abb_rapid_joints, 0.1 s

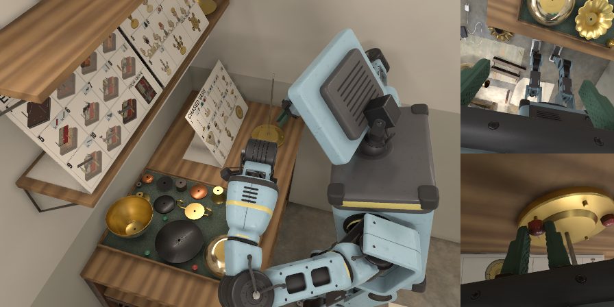R joints 75 95 -98 93 -51 28 -63, 364 -574 50, 47 26 -85, -49 87 0, 20. L joints 119 40 -66 122 117 -111 89, 327 164 410, 0 0 -100, 0 -100 0, 110. Torso joints 482. Base. Camera 235 755 1274, 18 -65 -74, -97 -26 -1
T_ROB_R: MoveAbsJ [74.7,95.1,-98.1,92.7,-51.1,27.8,-62.6], vmax, fine, tool0;
T_ROB_R: g_MoveTo 19.7;
T_ROB_L: MoveAbsJ [118.8,40.3,-66.2,121.9,117.1,-110.9,89.0], vmax, fine, tool0;
T_ROB_L: g_MoveTo 110.0;
Set_torso [481.9];
Set_base [0.0,0.0,0.0];

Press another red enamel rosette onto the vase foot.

T_ROB_R: MoveAbsJ [74.4,93.7,-97.5,92.1,-52.5,27.5,-60.8], vmax, fine, tool0;
T_ROB_R: g_MoveTo 0.0;
Set_base [0.1,0.0,0.0];
